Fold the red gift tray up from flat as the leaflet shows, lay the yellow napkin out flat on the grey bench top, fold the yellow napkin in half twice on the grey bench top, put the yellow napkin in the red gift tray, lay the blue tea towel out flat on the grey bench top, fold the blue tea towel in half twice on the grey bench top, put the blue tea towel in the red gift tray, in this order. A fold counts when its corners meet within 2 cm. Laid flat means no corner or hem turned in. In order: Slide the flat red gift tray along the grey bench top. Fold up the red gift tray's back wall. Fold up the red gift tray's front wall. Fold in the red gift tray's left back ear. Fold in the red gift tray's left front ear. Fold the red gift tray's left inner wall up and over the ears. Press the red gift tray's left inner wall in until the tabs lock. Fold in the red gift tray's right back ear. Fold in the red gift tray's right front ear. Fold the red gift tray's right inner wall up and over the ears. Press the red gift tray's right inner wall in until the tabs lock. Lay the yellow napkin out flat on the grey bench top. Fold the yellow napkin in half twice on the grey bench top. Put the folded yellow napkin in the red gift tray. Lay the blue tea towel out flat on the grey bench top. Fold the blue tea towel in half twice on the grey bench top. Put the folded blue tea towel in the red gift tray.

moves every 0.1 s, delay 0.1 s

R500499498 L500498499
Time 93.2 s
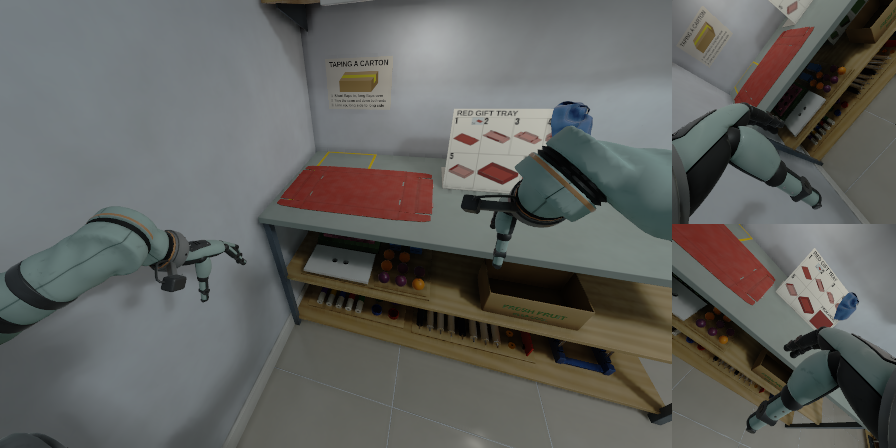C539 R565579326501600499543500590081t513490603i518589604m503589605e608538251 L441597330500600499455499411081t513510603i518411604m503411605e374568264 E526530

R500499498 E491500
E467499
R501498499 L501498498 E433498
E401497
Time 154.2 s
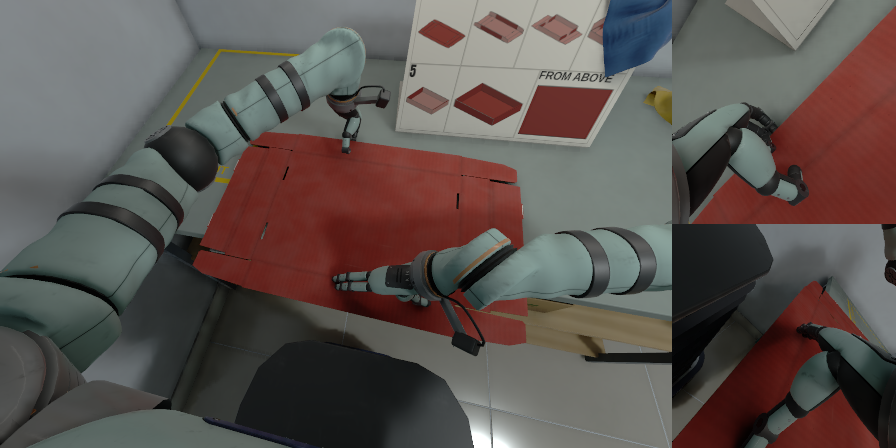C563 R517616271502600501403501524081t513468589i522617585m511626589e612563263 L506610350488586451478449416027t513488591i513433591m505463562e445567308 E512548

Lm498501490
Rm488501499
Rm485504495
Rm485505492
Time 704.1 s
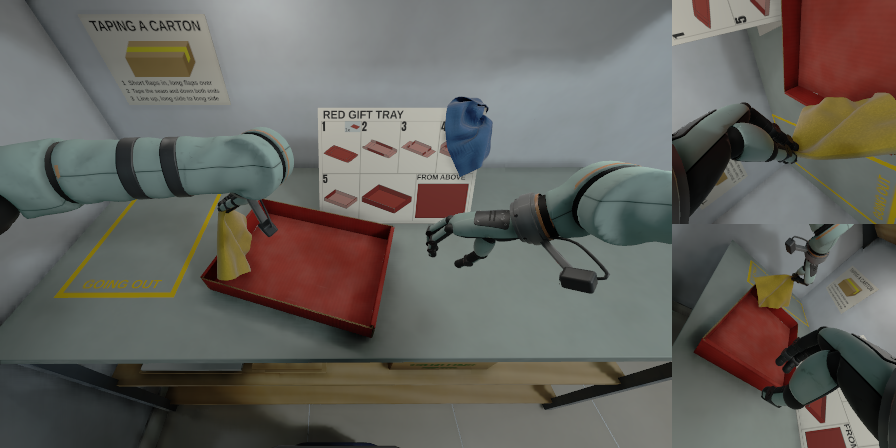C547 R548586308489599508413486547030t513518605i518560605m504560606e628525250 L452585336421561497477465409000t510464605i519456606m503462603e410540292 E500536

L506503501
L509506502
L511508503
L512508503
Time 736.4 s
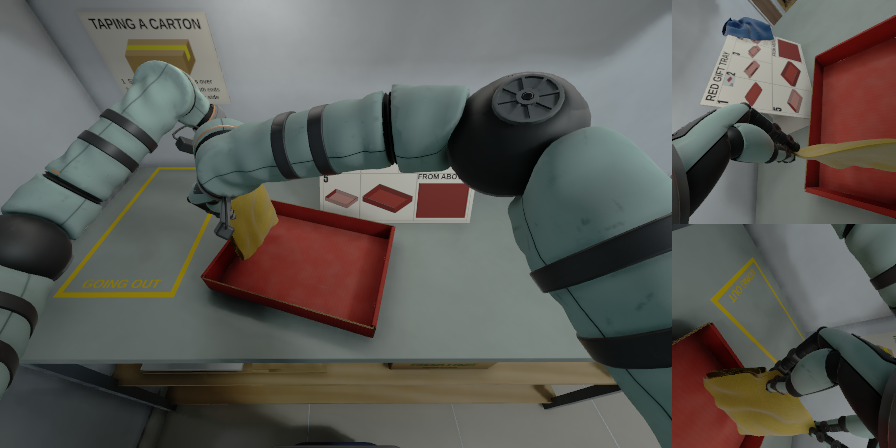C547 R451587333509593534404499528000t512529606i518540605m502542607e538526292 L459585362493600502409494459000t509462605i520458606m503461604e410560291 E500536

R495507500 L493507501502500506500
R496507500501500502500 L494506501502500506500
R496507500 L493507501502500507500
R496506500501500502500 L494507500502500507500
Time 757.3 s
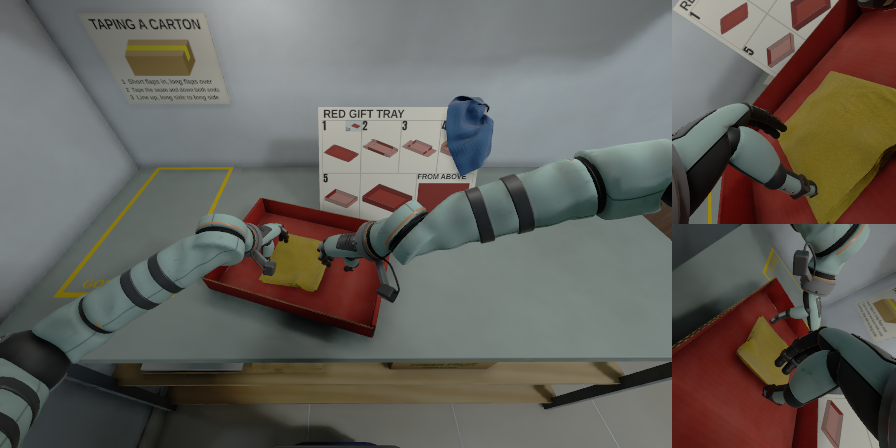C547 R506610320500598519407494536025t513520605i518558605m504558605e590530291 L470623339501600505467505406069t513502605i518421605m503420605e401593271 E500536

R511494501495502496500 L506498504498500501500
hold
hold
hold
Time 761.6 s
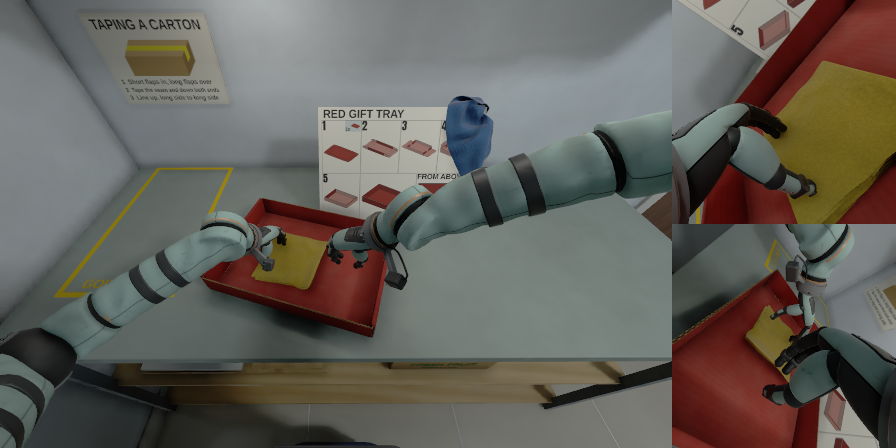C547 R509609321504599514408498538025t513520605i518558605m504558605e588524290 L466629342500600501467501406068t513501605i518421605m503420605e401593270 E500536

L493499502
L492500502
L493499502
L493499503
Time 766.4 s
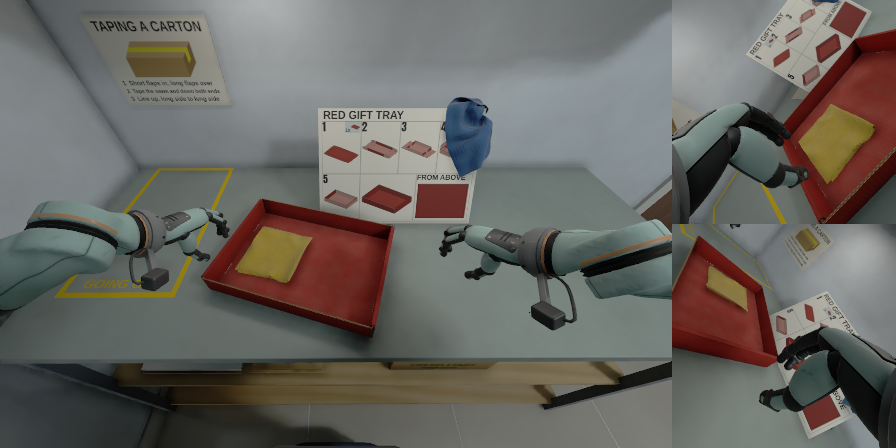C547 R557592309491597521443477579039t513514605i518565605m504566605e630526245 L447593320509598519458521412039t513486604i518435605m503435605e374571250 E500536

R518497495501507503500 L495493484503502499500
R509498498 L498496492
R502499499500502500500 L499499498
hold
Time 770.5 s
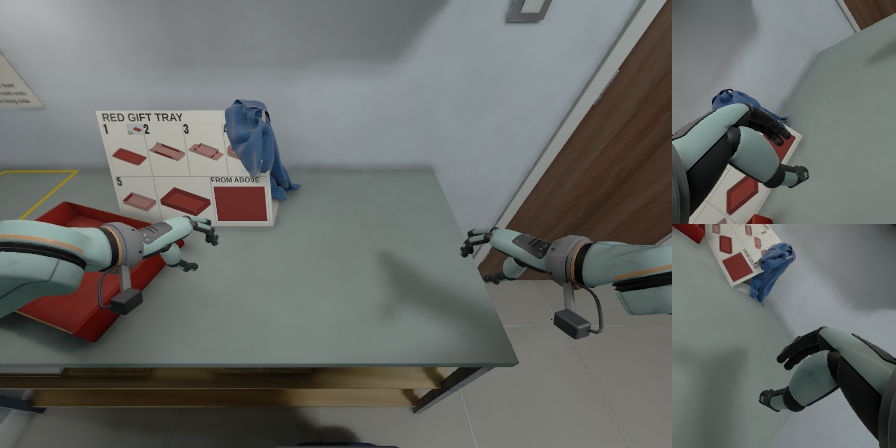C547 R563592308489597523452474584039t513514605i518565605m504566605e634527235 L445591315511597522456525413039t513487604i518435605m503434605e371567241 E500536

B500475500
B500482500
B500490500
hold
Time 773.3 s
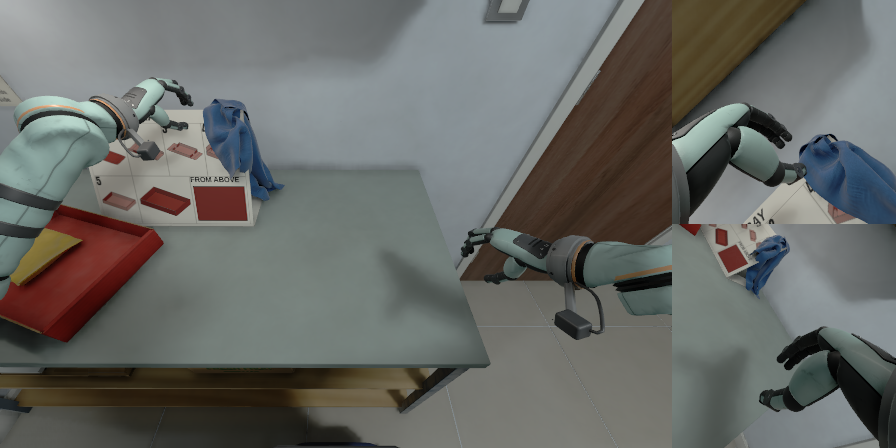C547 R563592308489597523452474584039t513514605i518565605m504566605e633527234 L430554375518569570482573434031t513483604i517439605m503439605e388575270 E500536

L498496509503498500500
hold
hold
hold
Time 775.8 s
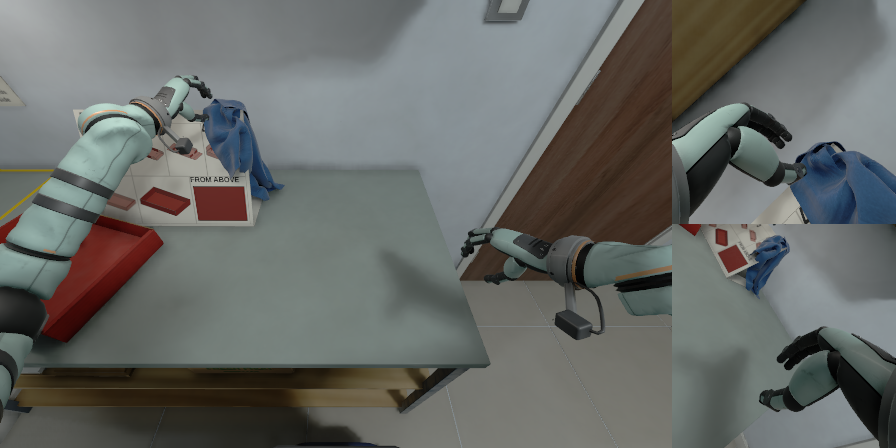C547 R563592308489597523452474584039t513514605i518565605m504566605e633527234 L434558389520561576483579441031t513483604i517439605m503439605e397578278 E500536

L502501503
L503501503501500499500
L502501503
L502501503501500500500
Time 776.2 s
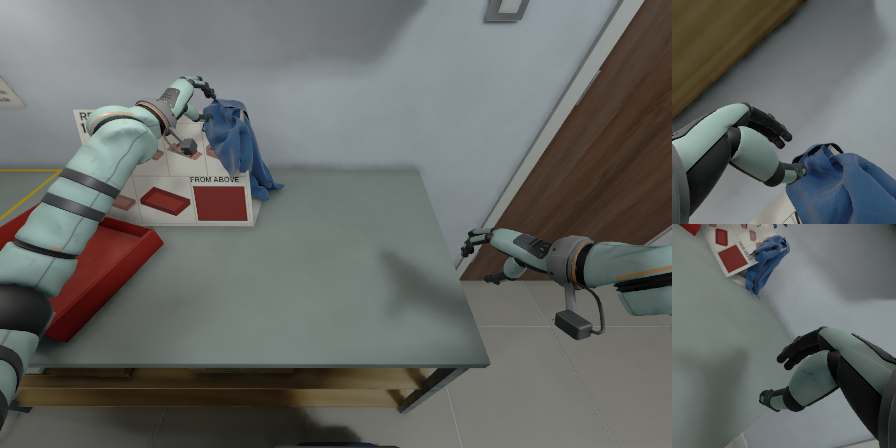C547 R563592308489597523452474584039t513514605i518565605m504566605e633527234 L435559391521560577483580442031t513483604i517439605m503439605e399578279 E500536

L503501503501501500500
L502501503
L502501502501500500500
L503501502
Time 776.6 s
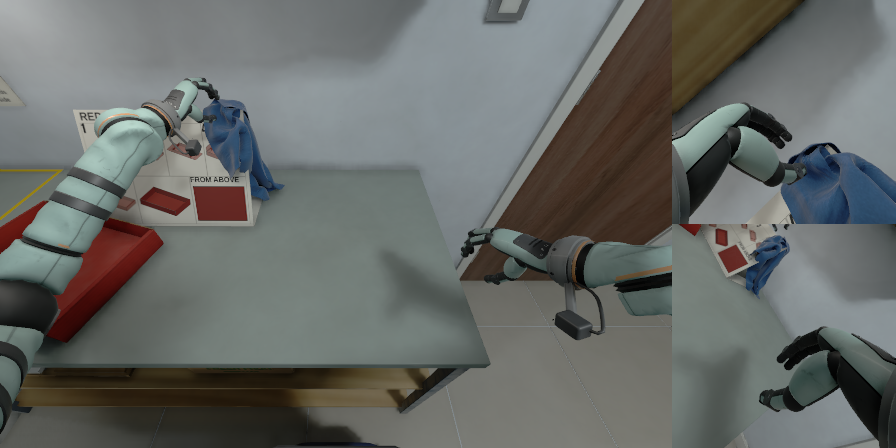C547 R563592308489597523452474584039t513514605i518565605m504566605e633527234 L437560393522559578483581443031t513483604i517439605m503439605e400578280 E500536

L502501503501501500500
L502500503
L502499503
L502500503
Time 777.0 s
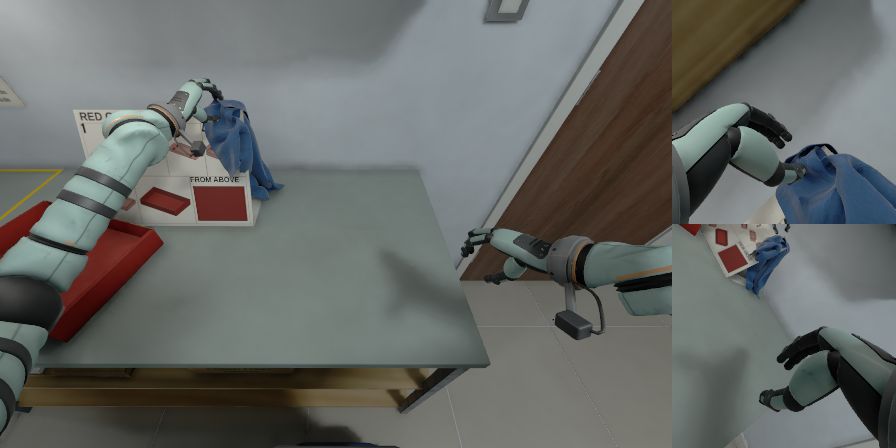C547 R563592308489597523452474584039t513514605i518565605m504566605e633527234 L438561395522559578482581444031t513483604i517439605m503439605e401577281 E500536

L502500503501500499500
L502499504
L502499504
L502499503
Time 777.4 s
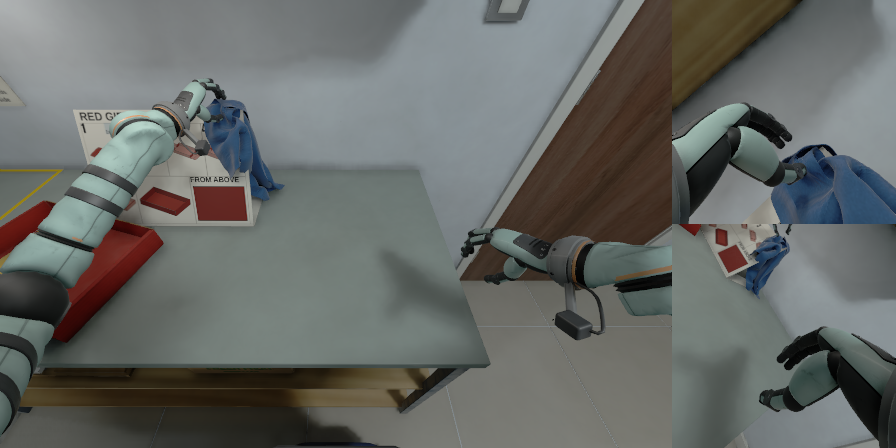C547 R563592308489597523452474584039t513514605i518565605m504566605e633527234 L438561397523558578483582445031t513483604i517439605m503439605e402577282 E500536

L502499503
L502498503
L502498504
L501499504
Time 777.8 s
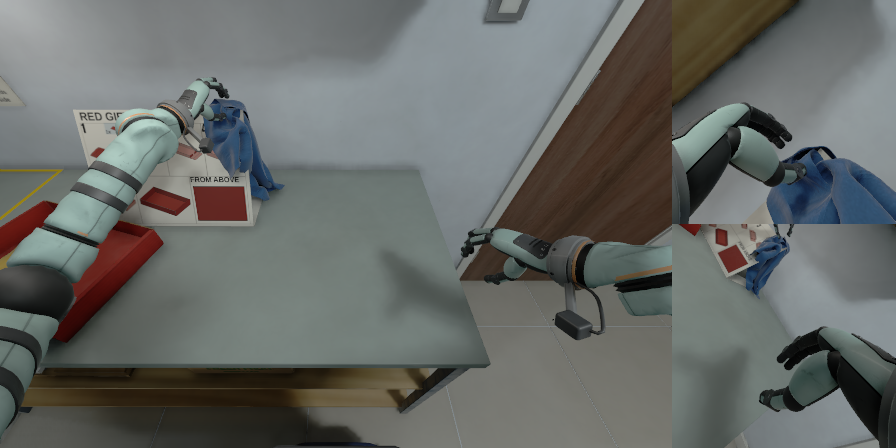C547 R563592307489597523452474584039t513514605i518565605m504566605e633527234 L439561399523558578483582445031t513483604i517439605m503439605e404575284 E500536

L501499503
L501498503
L502497504
L502498504
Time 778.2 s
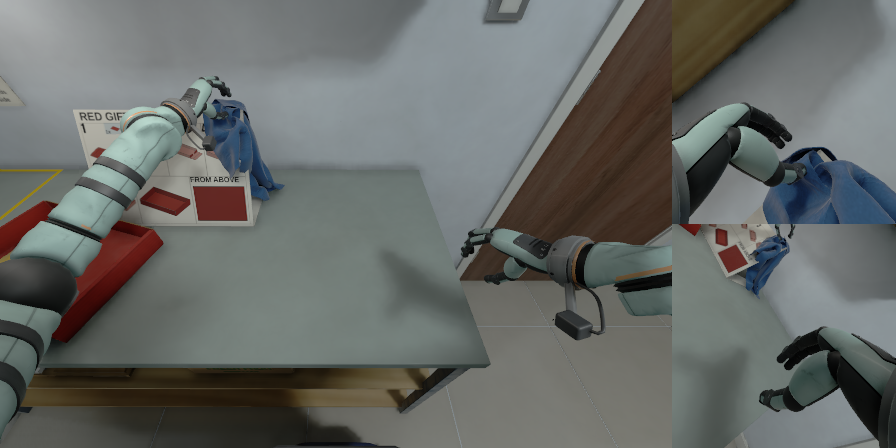C547 R563592307489597523452474584039t513514605i518565605m504566605e633527234 L440561402523558578483582445031t513483604i517439605m503439605e406573286 E500536

L501498503
L500498501
hold
hold
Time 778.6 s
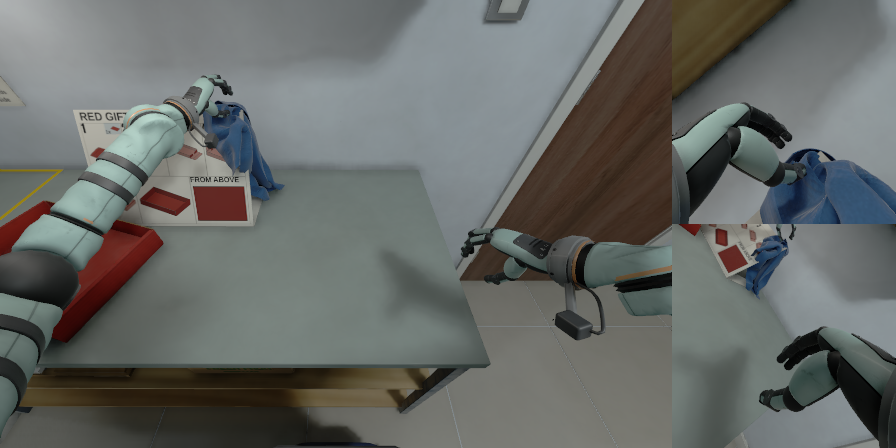C547 R563592308489597523452474584039t513514605i518565605m504566605e633527234 L440561403523558578483582445032t513483604i517439605m503439605e406572287 E500536

hold
hold
L501498498
hold
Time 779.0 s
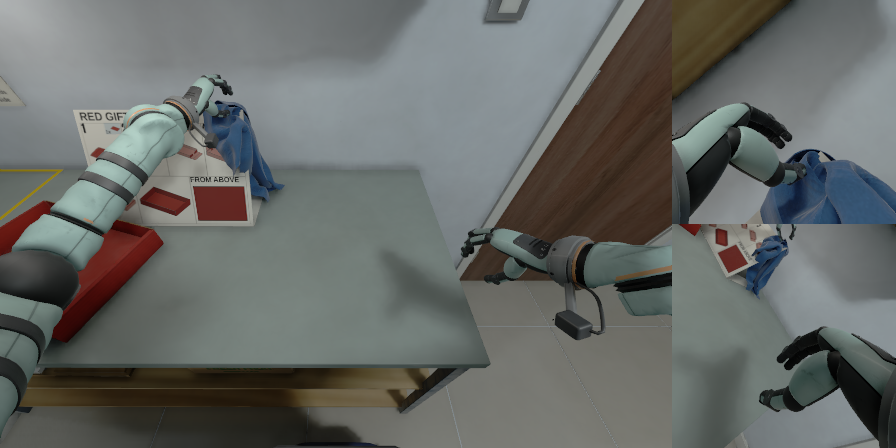C547 R563592308489597523452474584039t513514605i518565605m504566605e633527234 L440561403523558578483581445032t513483604i517439605m503439605e406572287 E500536

L501498498
Lt500500501
hold
hold
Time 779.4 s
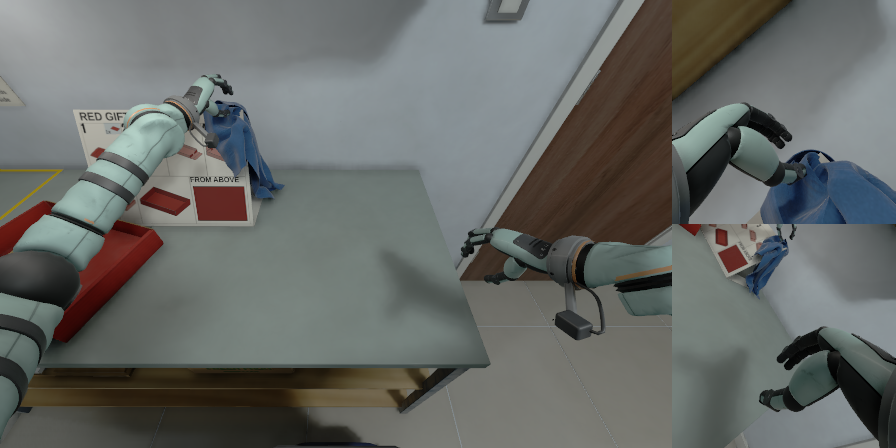C547 R563592307489597523452474584039t513514605i518565605m504566605e633527234 L441561403523558578483582445032t513483605i517439605m503439605e407572287 E500536

Lt500499500
L500499498
hold
hold
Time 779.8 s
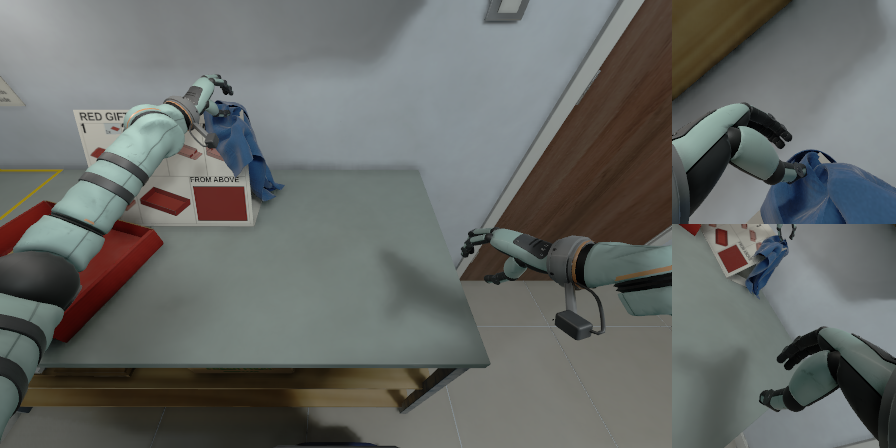C547 R563592308489597523452474584039t513514605i518565605m504566605e633527234 L441561403523558578483582445031t513483605i517439605m503439605e406572287 E500536

hold
hold
Lt500500499
hold
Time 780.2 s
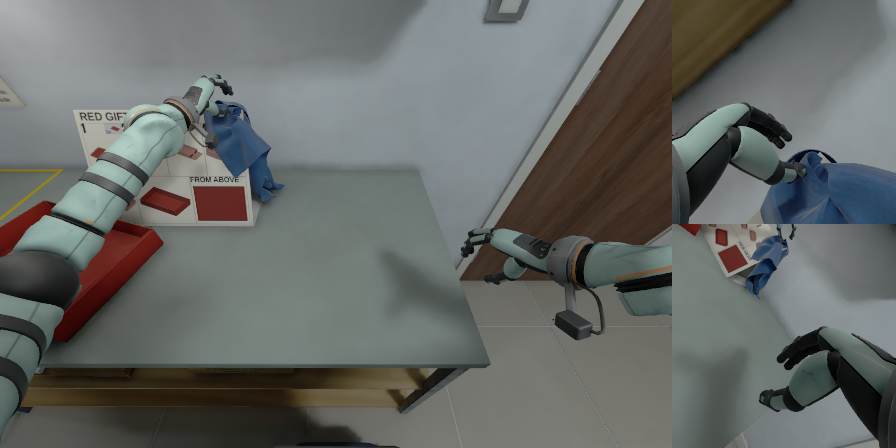C547 R563592308489597523452474584039t513514605i518565605m504566605e633527234 L441561403523558578483582445031t513483605i517439605m503439605e406572287 E500536

hold
hold
hold
hold
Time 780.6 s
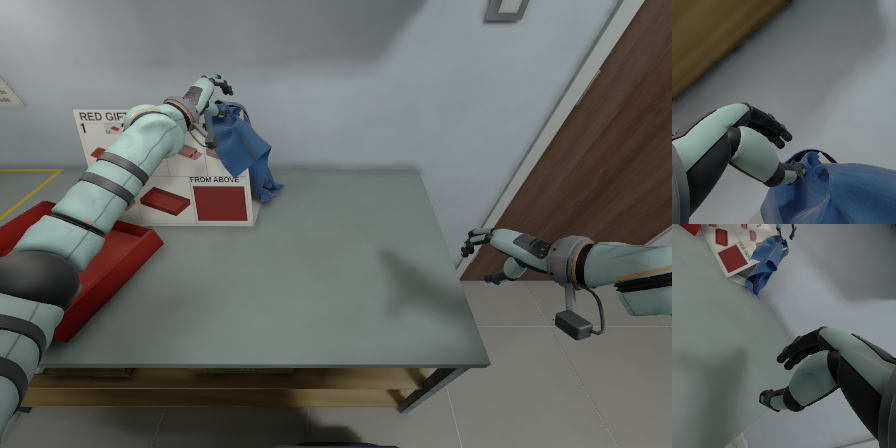C547 R563592307489597523452474584039t513514605i518565605m504566605e633527234 L441561403523558578483582445032t513483604i517439605m503439605e406572287 E500536

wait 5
L501496498
L502494499
L502494499
L502494499
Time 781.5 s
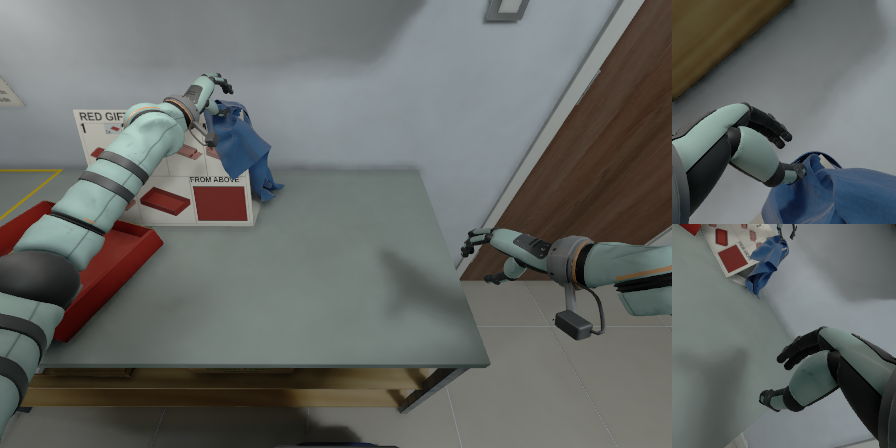C547 R563592307489597523452474584039t513514605i518565605m504566605e633527234 L441560403523558578483582445031t513483604i517439605m503439605e407572287 E500536

L501494500
L500494501
L500495500
L501495500
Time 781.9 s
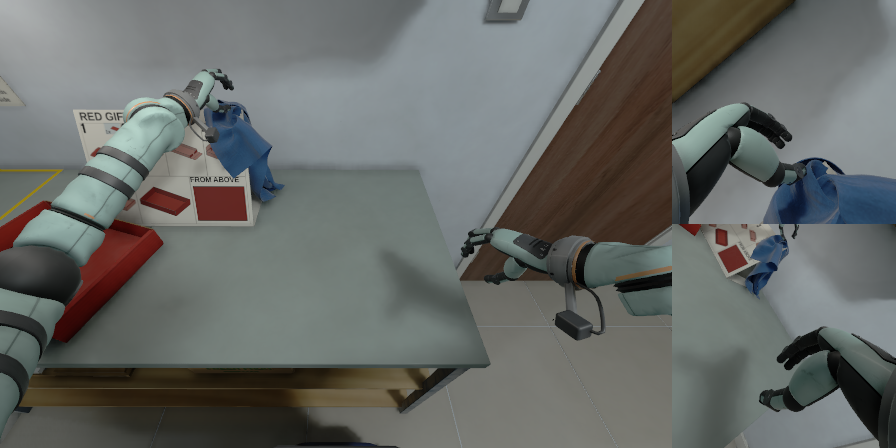C547 R563592307489597523452474584039t513514605i518565605m504566605e633527234 L441558404523558578483582445031t513483604i517439605m503439605e407570288 E500536

hold
hold
hold
hold
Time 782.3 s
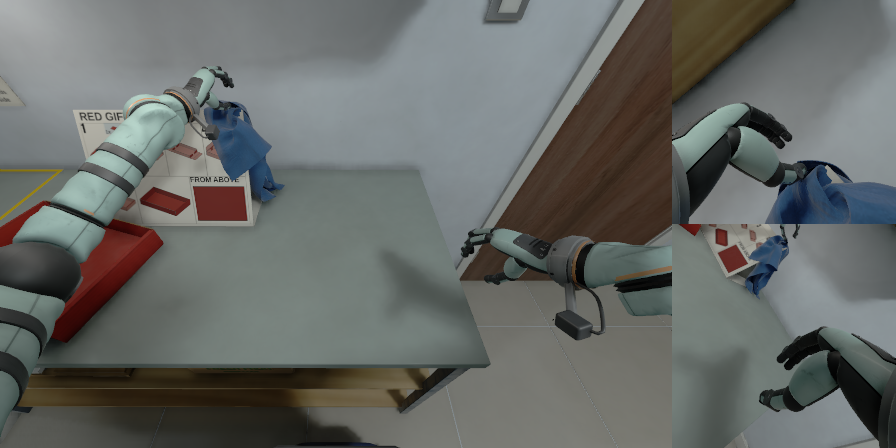C547 R563592307489597523452474584039t513514605i518565605m504566605e633527234 L442558404523558578483582445031t513483604i517439605m503439605e408569288 E500536

hold
L500498498
hold
hold
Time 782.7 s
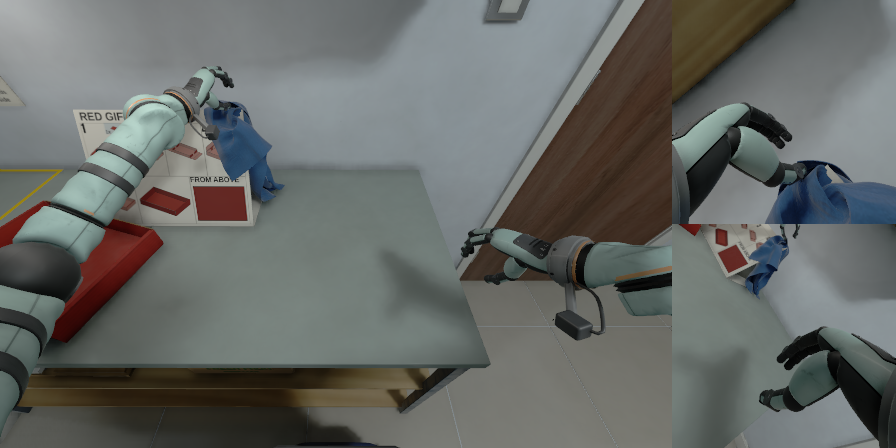C547 R563592307489597523452474584039t513514605i518565605m504566605e633527234 L442558404523558578483582445031t513483604i517439605m503439605e408569288 E500536

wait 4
L500499499t500496500i500505500m500504500
L500500501
L500500502i500505500m500504500
L500500502t500497500m500503500
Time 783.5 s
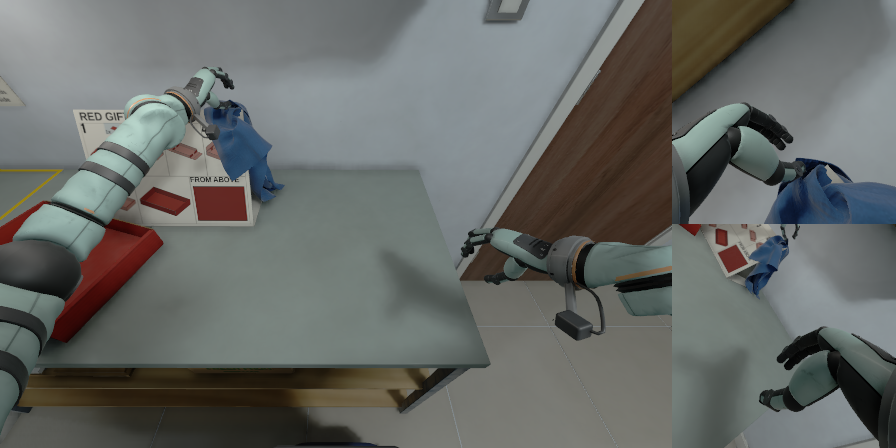C547 R563592307489597523452474584039t513514605i518565605m504566605e633527234 L442558405523558578483582445024t513479604i517443605m503442605e408568289 E500536

L501499501t500500501m500500501
L501499501t500494499i500504499m500502500
L501500501t500498500i500501500m500501500
L500500501t500494499i500504499m500503499
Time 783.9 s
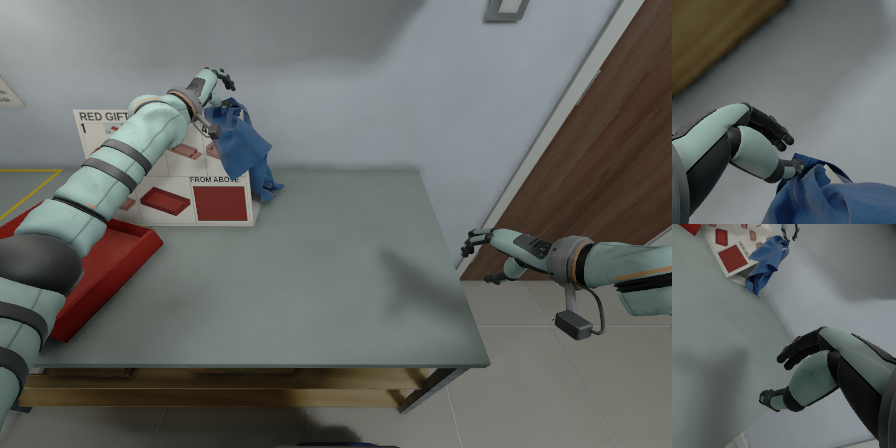C547 R563592307489597523452474584039t513514605i518565605m504566605e633527234 L442559407523558578483582445018t513476604i517446605m503444605e409567290 E500536

Lt500501501i500498501m500501500
hold
hold
Lt500501500i500499500m500499500
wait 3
L501498497
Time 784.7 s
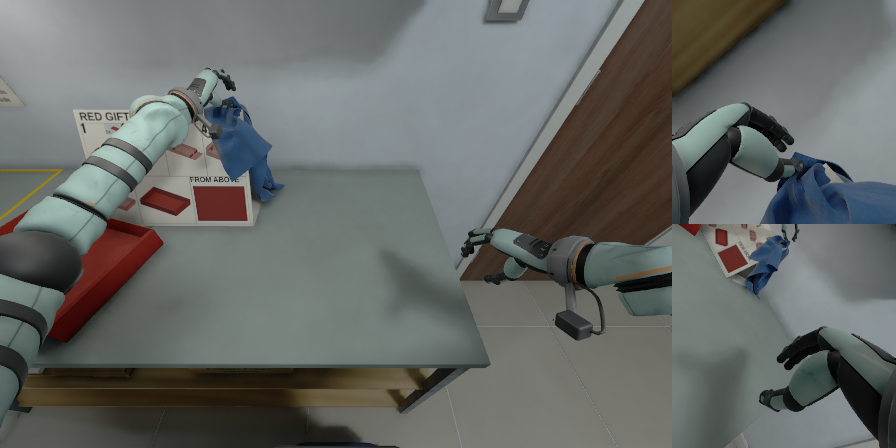C547 R563592307489597523452474584039t513514605i518565605m504566605e633527234 L442559407523558578483582445020t513477605i517445605m503444605e409566290 E500536

hold
hold
hold
L501499498499500500500
L501499499496500501500
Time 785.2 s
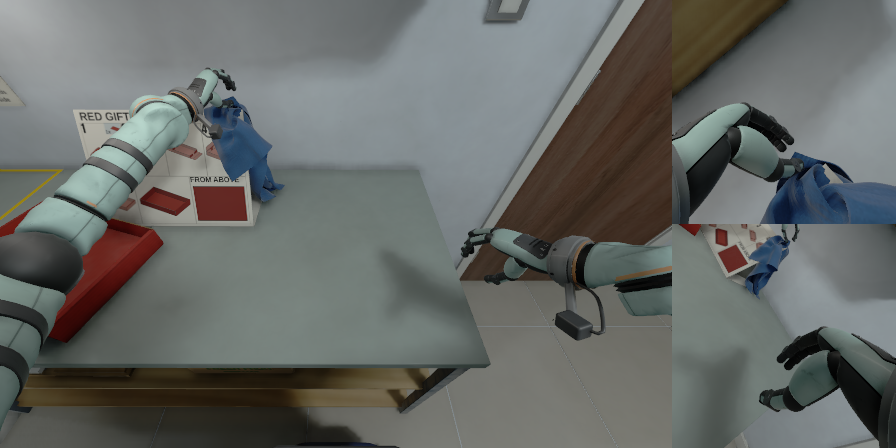C547 R563592307489597523452474584039t513514605i518565605m504566605e633527234 L442559407523558578483582445020t513477605i517445605m503444605e409566290 E500536

L501498499492500503500
L500498499489500503500
L500499500488500504500
L501500500487500504500
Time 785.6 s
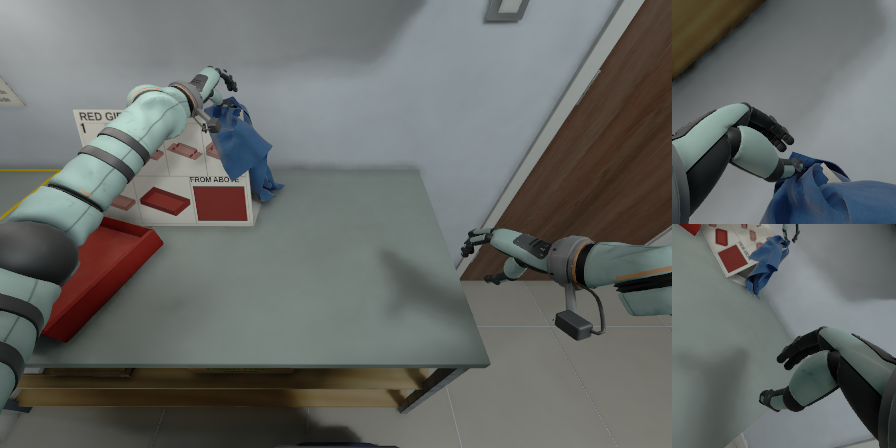C547 R563592307489597523452474584039t513514605i518565605m504566605e633527234 L442560408520568570480573434020t513477605i517445605m503444605e411560292 E500536

L502500501486500504500
L502499502485500504500
L502499502487500504500
L501499502489500504500
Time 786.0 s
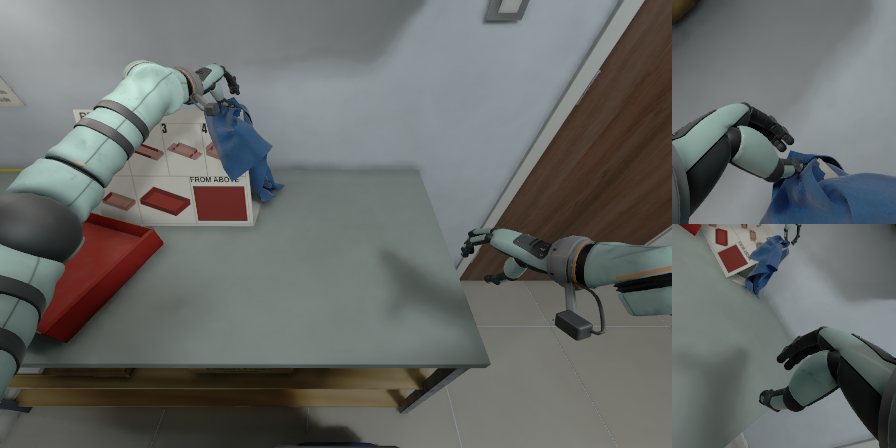C547 R563592307489597523452474584039t513514605i518565605m504566605e633527234 L443561409516583554476556421020t513477605i517445605m503444605e418552296 E500536

L501499502491500503500
L501499500494500502500
L500499498497499501500
hold
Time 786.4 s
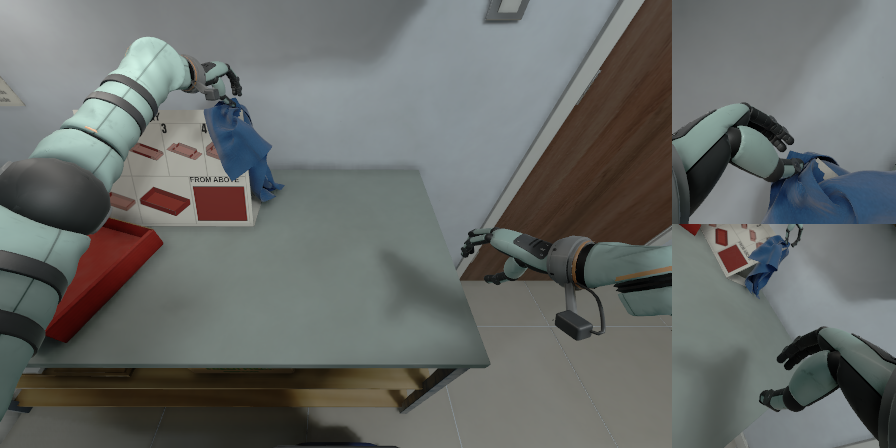C547 R563592307489597523452474584039t513514605i518565605m504566605e632527234 L443562410513589544473546415020t513477605i517445605m503444605e428545299 E500536

hold
L500498497500500500500
hold
hold
